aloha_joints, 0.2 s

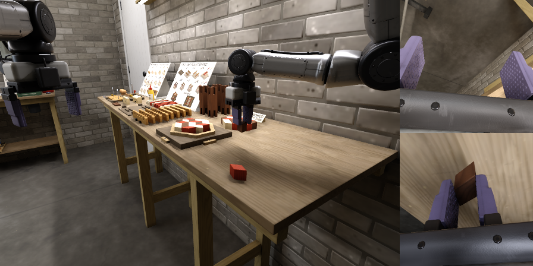R joints -19 14 5 115 16 -96 37, 278 -332 93, 0 0 -100, -58 -81 0, 25. L joints 39 19 -54 85 41 -96 48, 517 106 178, 0 0 -100, 0 -100 0, 94. Torso joints 775. Base. Camera 0 294 274, 55 -78 -31, -82 -57 -3
[0.679, 0.334, -0.947, 1.485, 0.723, -1.668, 0.833, 1.00, -0.333, 0.251, 0.095, 2.001, 0.271, -1.678, 0.643, 0.26, 0.775, 0.000, 0.000, 0.000]

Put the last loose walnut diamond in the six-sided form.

[0.679, 0.334, -0.947, 1.485, 0.724, -1.668, 0.832, 1.00, -0.174, 0.226, 0.097, 1.874, 0.243, -1.714, 0.705, 0.00, 0.775, 0.000, 0.000, 0.000]
